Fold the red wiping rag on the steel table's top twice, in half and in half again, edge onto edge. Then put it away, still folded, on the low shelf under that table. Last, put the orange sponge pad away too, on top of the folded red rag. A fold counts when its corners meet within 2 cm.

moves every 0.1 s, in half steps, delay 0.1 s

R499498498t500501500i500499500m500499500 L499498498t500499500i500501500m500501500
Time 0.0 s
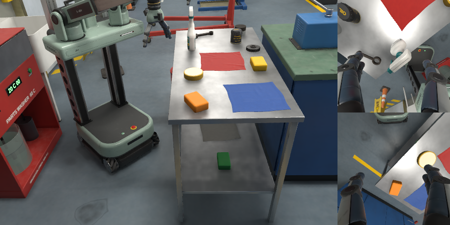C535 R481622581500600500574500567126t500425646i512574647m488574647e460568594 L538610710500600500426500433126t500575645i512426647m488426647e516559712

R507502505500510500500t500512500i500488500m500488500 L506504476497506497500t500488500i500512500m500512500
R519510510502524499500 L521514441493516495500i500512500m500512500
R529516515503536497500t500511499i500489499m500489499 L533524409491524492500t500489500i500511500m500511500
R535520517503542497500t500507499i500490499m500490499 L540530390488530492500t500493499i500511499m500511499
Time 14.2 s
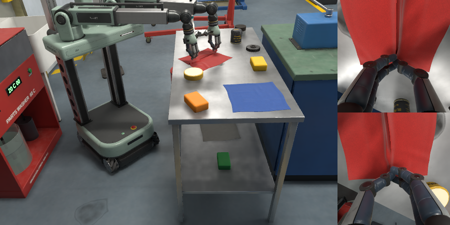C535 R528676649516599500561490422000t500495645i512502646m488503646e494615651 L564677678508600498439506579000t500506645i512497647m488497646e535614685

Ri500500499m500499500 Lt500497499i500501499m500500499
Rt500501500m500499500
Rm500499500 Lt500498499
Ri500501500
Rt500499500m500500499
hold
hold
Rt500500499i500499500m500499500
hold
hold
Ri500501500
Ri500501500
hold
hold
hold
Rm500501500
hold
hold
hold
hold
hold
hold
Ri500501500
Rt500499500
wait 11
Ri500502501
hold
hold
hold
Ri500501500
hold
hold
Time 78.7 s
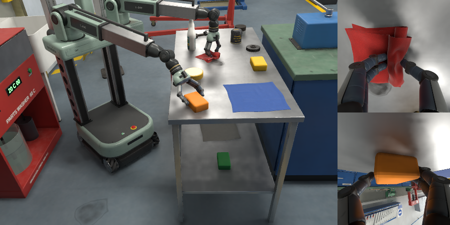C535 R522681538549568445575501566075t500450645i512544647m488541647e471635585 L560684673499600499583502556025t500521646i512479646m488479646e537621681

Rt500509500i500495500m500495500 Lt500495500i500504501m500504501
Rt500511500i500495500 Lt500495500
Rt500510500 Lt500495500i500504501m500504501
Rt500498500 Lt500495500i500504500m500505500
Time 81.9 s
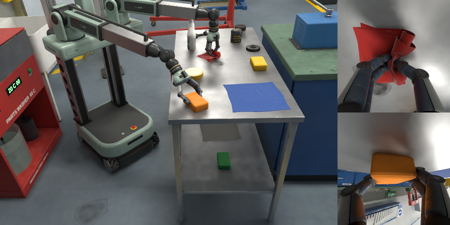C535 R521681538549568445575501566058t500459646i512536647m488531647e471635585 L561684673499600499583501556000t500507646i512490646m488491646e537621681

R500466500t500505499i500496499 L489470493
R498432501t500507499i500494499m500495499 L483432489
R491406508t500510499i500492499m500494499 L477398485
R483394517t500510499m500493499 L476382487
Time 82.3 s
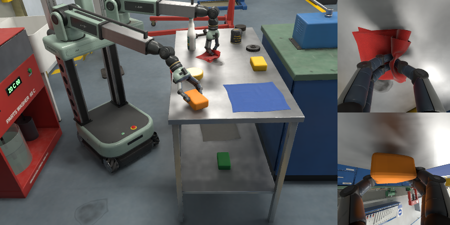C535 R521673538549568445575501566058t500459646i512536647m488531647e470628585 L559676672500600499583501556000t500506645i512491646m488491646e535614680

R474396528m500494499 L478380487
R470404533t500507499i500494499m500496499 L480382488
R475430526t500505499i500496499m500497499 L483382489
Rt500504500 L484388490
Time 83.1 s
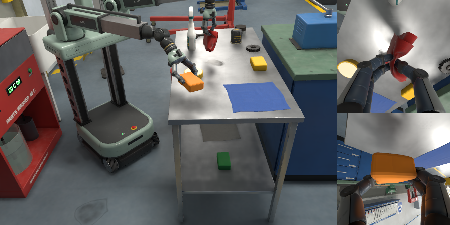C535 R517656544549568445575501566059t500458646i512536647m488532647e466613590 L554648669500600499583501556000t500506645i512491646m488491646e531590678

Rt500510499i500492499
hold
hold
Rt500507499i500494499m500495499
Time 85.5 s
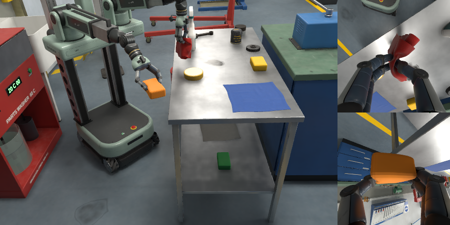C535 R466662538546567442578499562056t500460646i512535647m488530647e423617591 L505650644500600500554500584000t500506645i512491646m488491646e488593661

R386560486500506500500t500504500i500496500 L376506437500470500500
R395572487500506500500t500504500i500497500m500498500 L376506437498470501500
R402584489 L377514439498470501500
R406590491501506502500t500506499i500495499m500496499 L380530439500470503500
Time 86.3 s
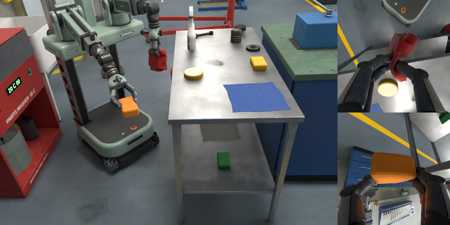C535 R441682536543568440581499558056t500459646i512535647m488531647e401633591 L471665626501600501522499598000t500506645i512491646m488491646e458603647

Rt500505499i500495499m500497499 L457624471498470501500
Rt500504500i500496500 L462628474498470501500
Rt500504500m500498500 L469610479498474501500
L480572486
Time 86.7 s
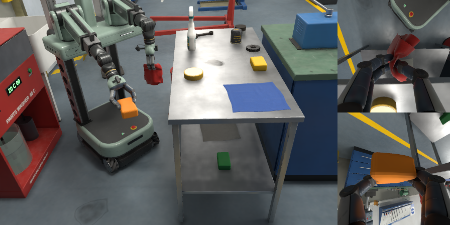C535 R441682536543568441581500558058t500458646i512536647m488531647e400633591 L466682622500600501508499600000t500506645i512491646m488491646e454618643

Rt500507499i500494499m500496499
Rt500510499i500492499m500493499 L496512498500496500500
R500498500499500498500
L500500500
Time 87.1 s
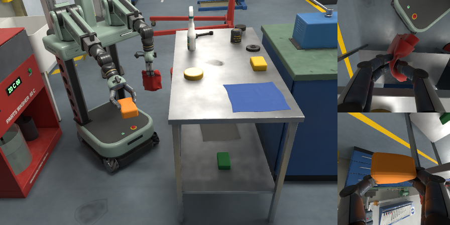C535 R441682536543568440581500558056t500459645i512535647m488530647e400634591 L465687621500600500504500600000t500506645i512491646m488491646e453622643

Rt500507499i500494499m500496499
Rt500505499i500496499m500497499
hold
R500500500t500504500m500498500 L500500500
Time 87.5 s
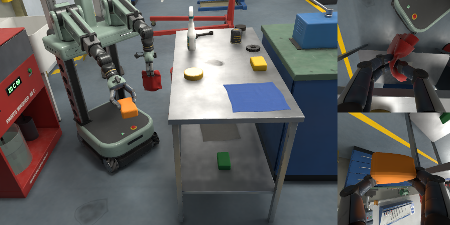C535 R441682536544567440581499558057t500459645i512536647m488531647e400634591 L465687621500600500504500600000t500506645i512491646m488491646e453622643

R500504500t500504500i500496500 L500504500
R500512500e500514500 L500512500e498514501
R500520500t500507499i500495499m500495499e500522500 L500520500e498522501
R500530500t500509499i500493499m500494499e500530500 L500528500e500532500
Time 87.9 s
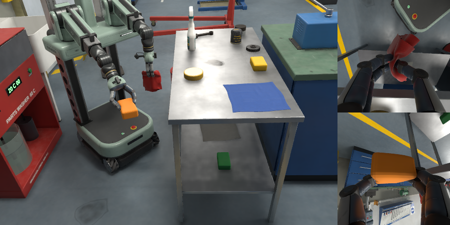C535 R441684536543567440581499558059t500458645i512536647m488532647e400636591 L465689621500600500504500600000t500506645i512491646m488491646e453624642

R500536500t500510499i500492499m500493499e500538500 L500536500e498538501
R500544500t500509499m500494499e502546499 L500544500e498546501
R500552500t500507500i500494499m500495499e500554500 L500554500e498554501
R500558500t500505500i500495499m500497499e502558499 L500558500e498558501
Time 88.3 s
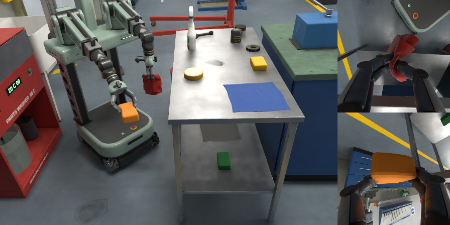C535 R441692535544567440581499558056t500460645i512535647m488530647e400643591 L465697621500600500504500600000t500506645i512491646m488491646e453631642

R500560500t500504500i500496500e502560499 L500560500e498560501
R500560500i500497500m500498500e502560499 L500558500e498560501
R501558502t500504500e500560500 L500558500e498560501
R501558502t500505499e500560500 L500558500e498560501
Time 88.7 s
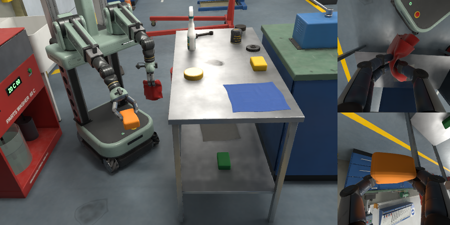C535 R441702535544567440581499558059t500458646i512536647m488532647e400652591 L465707621500600500504500600000t500506645i512491646m488491646e453640642

R501558502t500506499i500495499m500496499e500558500 L500558500e500560500
R500554500t500507499i500494499m500495499e500554500 L500554500e500556500
R500550500t500508500i500493499m500494499e500550500 L501550502e500552500
R500548500t500508499e500548500 L501548502e500550500
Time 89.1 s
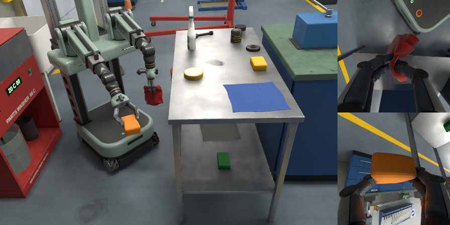C535 R441711535544567440581499558057t500459646i512536647m488531647e400661591 L465716621500600500504500600000t500506645i512491646m488491646e453649642

R500544500e500546500 L501544502e500548503
R500548500e500550500 L500548500e498550501
R500546500t500506499i500495499m500496499e500548500 L500546500e498550501
R500548500t500505500e500550500 L500548500e498550501
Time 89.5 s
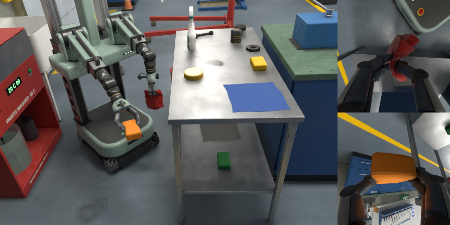C535 R441719535544567440581499558057t500459645i512535647m488531647e400669591 L465724621500600500504500600000t500506645i512491646m488491646e453657642

R500546500m500497499e500548500 L500546500e498548501
R500544500t500504500i500496500e500546500 L500544500e498546501
R500542500e500544500 L500542500e498544501
R500542500t500506500e500544500 L500542500e498544501
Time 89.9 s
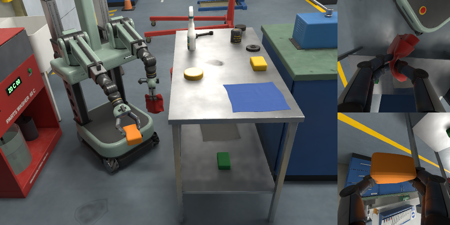C535 R441725535544567440581499558058t500458646i512536647m488531647e400676591 L465730621500600500504500600000t500506645i512491646m488491646e453664642

R500542500t500507499i500494499m500495499e500544500 L500542500e498544501
R500542500t500508499i500493499e500544500 L500542500e498544501
R500542500t500509499i500492499m500494499e500544500 L500542500e498544501
R500542500e500544500 L500542500e498544501
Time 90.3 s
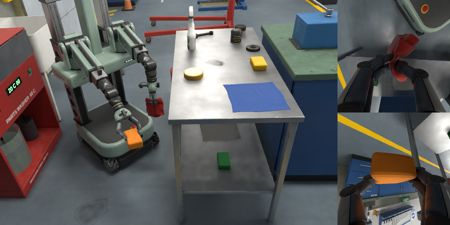C535 R441732535544567440581499558057t500459645i512535647m488531646e400683591 L465737621500600500504500600000t500506645i512491646m488491646e453671642

R500542500i500493499e500544500 L500542500e498544501
R500540500t500507499i500494499m500495499e500542500 L500540500e498544501
R500544500t500506499i500495499m500496499e500546500 L500544500e498546501
R500544500t500505500m500497500e500546500 L500544500e498546501
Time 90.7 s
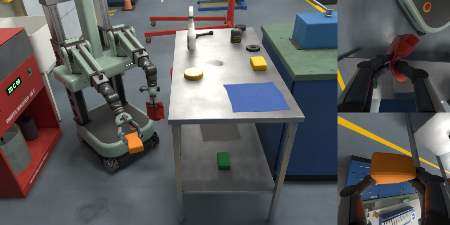C535 R441739535544567440581499558056t500459645i512535647m488530646e400690591 L465744621500600500504500600000t500506645i512491646m488491646e453678642

R500542500i500496500e500544500 L500544500e498546501
R501542502e500544500 L500542500e498544501
R501544502t500505500e500546500 L500544500e500546503
R501542502e500544500 L500542500e500544503
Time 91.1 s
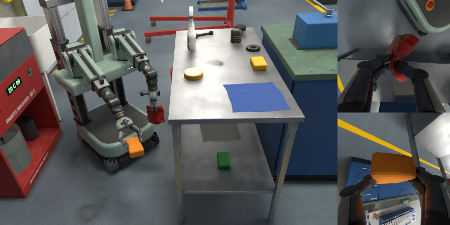C535 R441746535544567440581499558058t500458646i512536647m488531647e400698591 L465751621500600500504500600000t500506645i512491646m488491646e453686642

R500542500t500506499e500544500 L500542500e498544501
R500540500t500508499i500494499m500495499e499542498 L500540500e498542501
R500542500i500493499e500544500 L501542502e500544503
R500540500e500542500 L501540502e500544503
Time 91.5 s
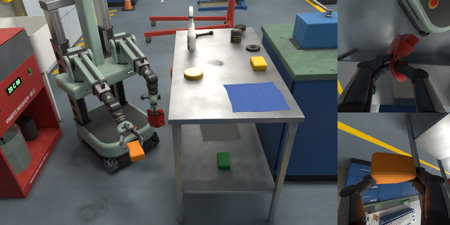C535 R441754535544567440581499558057t500459645i512535647m488531647e400704591 L465759621500600500504500600000t500506645i512491646m488491646e453692642

R500544500i500494499e500546500 L500544500e498548501
R500548500e500550500 L500546500e498550501
R500552500t500506499i500495499m500496499e500554500 L500552500e498554501
R500552500e500554500 L500552500e498554501
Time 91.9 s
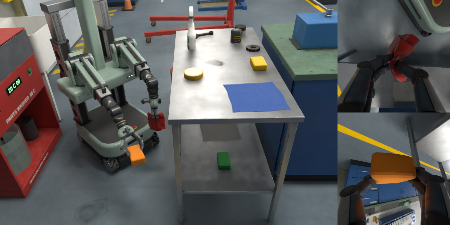C535 R441761535544567440581499558057t500459645i512535647m488531647e400712591 L465766621500600500504500600000t500506645i512491646m488491646e453700642

R500550500t500505500e500552500 L500550500e498552501
R498548501i500496500m500497500e500550500 L500548500e498550501
R498552501e500554500 L500552500e498554501
R500556500t500507499i500495499m500496499e499558498 L500556500e498558501
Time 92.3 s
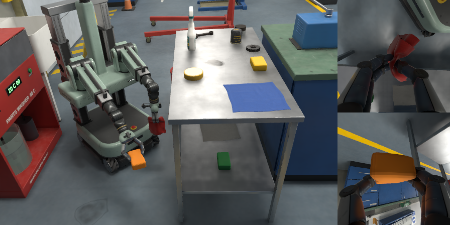C535 R441770536543567440581499558059t500458646i512536647m488531647e400721591 L465774621500600500504500600000t500506645i512491646m488491646e453709642

R500556500t500509499i500493499m500494499e500556497 L500556500e498558501
R500550500e500552500 L500552500e498554501
R500544500e500546500 L500544500e498548501
R500536500t500507499i500495499m500496499e500540500 L500536500e498540501
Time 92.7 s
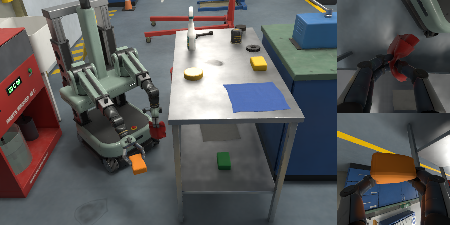C535 R441779535544567440581499558056t500459645i512535647m488530647e400729591 L465784621500600500504500600000t500506645i512491646m488491646e453717642

R500528500t500505500m500497500e500532500 L500528500e498532501
R500518500t500504500i500496500m500498500 L500520500
R500510500i500497500
hold
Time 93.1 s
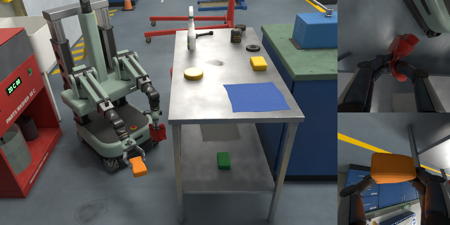C535 R441782535544567440581499558058t500458646i512536647m488531647e400733591 L465787621500600500504500600000t500506645i512491646m488491646e453721642

Rt500506499i500495499m500496499
Rt500508499i500493499m500495499
Rm500494499
hold
Rm500495499
Rt500506499i500495499m500496499 L505498496497500500500
Rm500497499 L526498475492500499500
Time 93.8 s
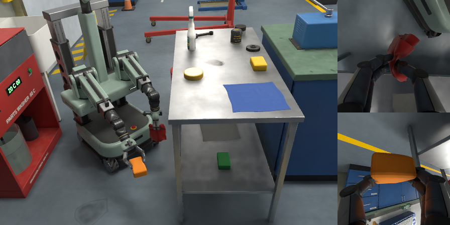C535 R441782535544567440581499558057t500459645i512535647m488530647e400734591 L465787621500600500504500600000t500506645i512491646m488491646e453722642

Rt500504500i500496500 L554496449484500500500
Rm500498500 L576496425482500500500
Rt500505500m500497500 L590496411480500501500
Rt500508499i500494499m500495499 L596496406482500500500
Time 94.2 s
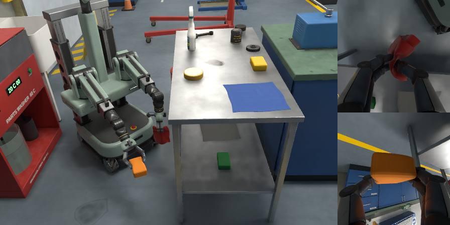C535 R441782535544567440581499558059t500458646i512536647m488532647e400734591 L475787611500600492504508600000t500506645i512491646m488491646e462722637

Rt500510499i500492499m500493499 L597496405482500500500
Rt500511499i500491499 L597496405482500500500
Rt500509499i500492499 L597496405482500500500
Rt500507499i500494499m500496499 L597496405482500500500
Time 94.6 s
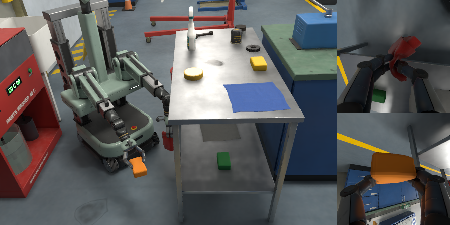C535 R441782535544567440581499558055t500460645i512535647m488530647e400734591 L490786595499598482504518598000t500506645i512491646m488491646e476723626

Rt500505499i500496499m500497499 L597494405482500500500
Rt500504500m500498500 L593496408482500500500
Rt500503500i500497500 L590496411482500500500
Rm500498500 L586502419482500500500
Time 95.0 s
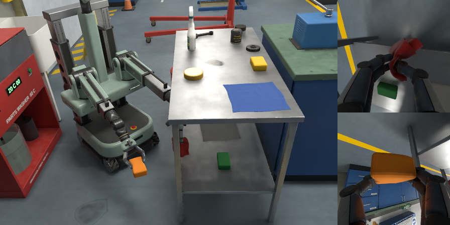C535 R441782535544567440581499558058t500458645i512535647m488531647e400734591 L505786580499596473504527596000t500506645i512491646m488491646e491724616

L581508426483500501500
Rt500507500i500494499m500495499 L577520443484500500500
Rt500509500i500493499m500494499 L570530459486500499500
Rt500510499i500492499 L555536488
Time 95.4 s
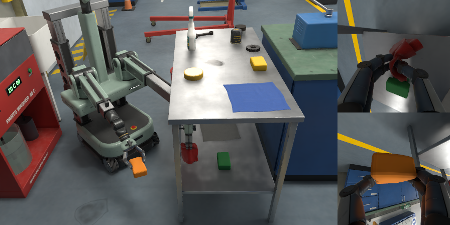C535 R441782535543567440581499558057t500459646i512536647m488531647e400734591 L519789569498593464504536593000t500506645i512491646m488491646e503728610

Rt500509499 L542538512497500500500
Rt500507499i500494499m500495499 L524536535503500500500
Rt500505499i500495499m500496499 L513534547507500499500
Rt500504499i500496499m500497499 L505532553509500498500
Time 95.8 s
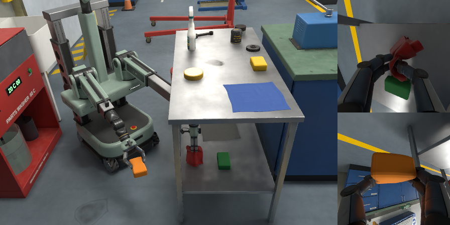C535 R441782535543567440581499558056t500460646i512535647m488531647e400734591 L523795572498593465504536593000t500506645i512491646m488491646e508733612

Rt500503500 L504532557510500499500
Ri500497500m500498500 L504532557510500499500
Rt500505500i500495500m500497500 L502534558510500499500
Rt500509499i500493499m500495499 L502534558510500499500
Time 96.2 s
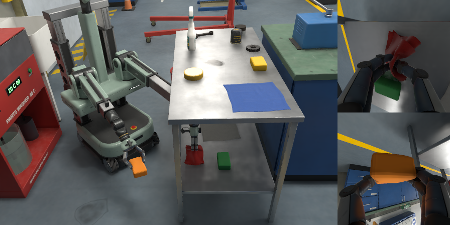C535 R441782535543567440581499558060t500457646i512536647m488532647e400734591 L524800582499595469505531595000t500506645i512491646m488491646e508737618

Rt500512499i500491499m500492499 L503536560510500499500
Rm500492498 L503540560511500501500
Rt500510499 L502540558513500500500
Rt500506499i500495499m500496499 L501540554513500500500
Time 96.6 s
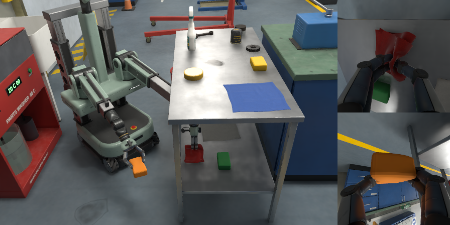C535 R441782535543567440581499558054t500461646i512534647m488529646e400734591 L524807591499597475505525597000t500506645i512491646m488491646e508741624

Rt500505499 L501538551513500500500
Rt500504500i500497500m500498500 L502534546510500499500
Rt500504500m500498500 L503528537510500499500
Rt500503500i500497500m500499500 L501518526
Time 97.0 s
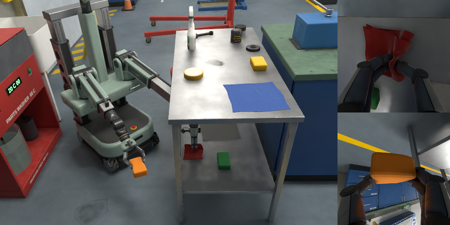C535 R441782535543567440581499558057t500459646i512536647m488531647e400734591 L525813600499598482505518598000t500506645i512491646m488491646e508745627

L500510513
Rt500505499i500495499m500497499
Rt500508499i500493499m500495499
Rt500511499i500492499m500493499
Ri500492499m500493499
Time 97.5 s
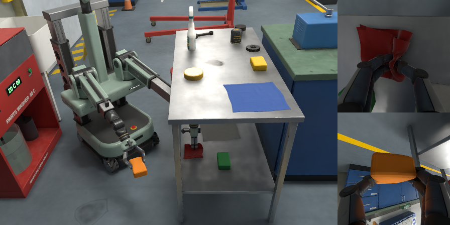C535 R441782535543567440581499558055t500460646i512534647m488530647e400734591 L525814601499598483505517598000t500506645i512491646m488491646e508746628

Rt500509499
Rt500507499i500494499m500495499
Rt500505499i500496499m500497499 L498498501t500492496i500505498m500506497
Rt500504500m500498500 L501498504503500500500t500504499i500496499m500497499
Rt500503500i500497500 L501500507504500499500t500517500i500486500m500486500
Rm500498500 L501500507507498499500t500520501i500482501m500482501
L499500508507498499500t500519501m500484501
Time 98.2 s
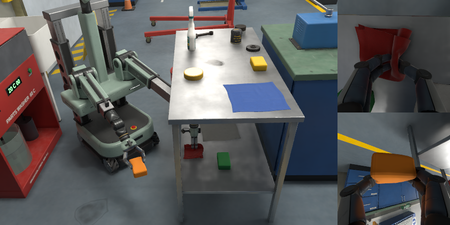C535 R441782535543567440581499558059t500458646i512536647m488531647e400734591 L525814602500599485504515599021t500519645i512481646m488481646e508746628

Rt500507499i500494499m500495499 L499498508507500499500
Rt500509499i500492499m500494499 L501498510507500499500
L501498510507500499500m500499500
L499500508506500500500
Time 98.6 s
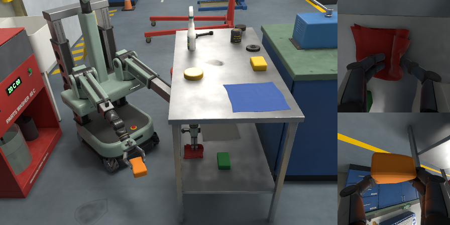C535 R441782535543567440581499558057t500459646i512535647m488531647e400734591 L525814603500599489504511599039t500529646i512473647m488472647e508746627

Rt500506499i500494499m500496499 L499500508506500500500
Ri500496499 L499498511506500500500
Rt500504499m500497499 L500492516
Rt500504500m500498500 L501484520
